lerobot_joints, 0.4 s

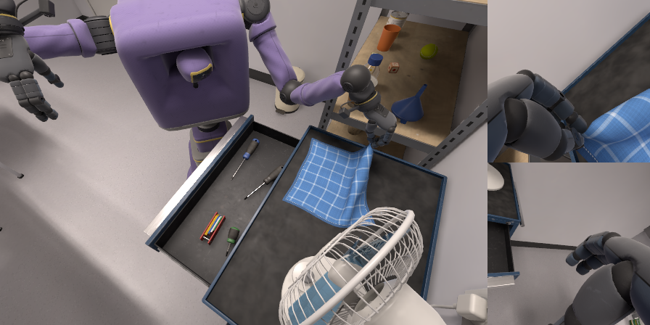R joints 122 59 -75 112 -92 98 -127, 438 -279 477, 0 0 -100, 100 0 0, 83, tips 17 -11 104, 26 92 107, 7 92 107. L joints 43 16 16 94 -13 -93 17, 565 495 222, 11 9 -99, -72 -68 -14, 0, tips 16 -33 106, 26 -42 107, 7 -42 107. Torso joints 410. Camera 903 47 772, -55 8 -83, 22 97 -6
{"right_j1.pos": 121.6, "right_j2.pos": 58.7, "right_j3.pos": -75.4, "right_j4.pos": 112.4, "right_j5.pos": -91.8, "right_j6.pos": 98.1, "right_j7.pos": -126.9, "right_grip.pos": 100, "right_thumb_x.pos": 16.7, "right_thumb_y.pos": -10.8, "right_thumb_z.pos": 104.2, "right_index_x.pos": 26.3, "right_index_y.pos": 91.8, "right_index_z.pos": 106.6, "right_middle_x.pos": 7.2, "right_middle_y.pos": 91.8, "right_middle_z.pos": 106.6, "left_j1.pos": 42.6, "left_j2.pos": 15.9, "left_j3.pos": 15.7, "left_j4.pos": 94.4, "left_j5.pos": -12.9, "left_j6.pos": -93.1, "left_j7.pos": 16.5, "left_grip.pos": 0, "left_thumb_x.pos": 16.4, "left_thumb_y.pos": -32.8, "left_thumb_z.pos": 106.0, "left_index_x.pos": 26.3, "left_index_y.pos": -42.4, "left_index_z.pos": 107.1, "left_middle_x.pos": 7.2, "left_middle_y.pos": -42.4, "left_middle_z.pos": 107.1, "t1.pos": 410.0}

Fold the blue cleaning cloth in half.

{"right_j1.pos": 121.7, "right_j2.pos": 58.6, "right_j3.pos": -75.4, "right_j4.pos": 112.3, "right_j5.pos": -91.8, "right_j6.pos": 98.2, "right_j7.pos": -126.9, "right_grip.pos": 100, "right_thumb_x.pos": 16.7, "right_thumb_y.pos": -10.8, "right_thumb_z.pos": 104.2, "right_index_x.pos": 26.3, "right_index_y.pos": 91.7, "right_index_z.pos": 106.6, "right_middle_x.pos": 7.2, "right_middle_y.pos": 91.7, "right_middle_z.pos": 106.6, "left_j1.pos": 30.6, "left_j2.pos": 12.8, "left_j3.pos": 11.7, "left_j4.pos": 115.9, "left_j5.pos": -16.1, "left_j6.pos": -98.7, "left_j7.pos": 20.1, "left_grip.pos": 0, "left_thumb_x.pos": 20.6, "left_thumb_y.pos": -64.8, "left_thumb_z.pos": 89.3, "left_index_x.pos": 26.3, "left_index_y.pos": -20.3, "left_index_z.pos": 92.5, "left_middle_x.pos": 7.2, "left_middle_y.pos": -30.0, "left_middle_z.pos": 99.8, "t1.pos": 409.1}
